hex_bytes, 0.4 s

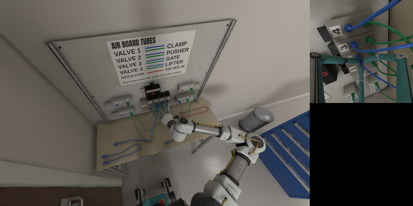R 2 700 496, -47 22 85, -56 67 -49, 12, tips 0 -13 167, 11 6 167, -11 6 167. Base. Head -16 53. Camera 864, 0 80 59, 100 0 0

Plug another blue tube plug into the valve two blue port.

8027D58187FF8077EBFC880080B7F77DC7F280784D7DB806800800800800800
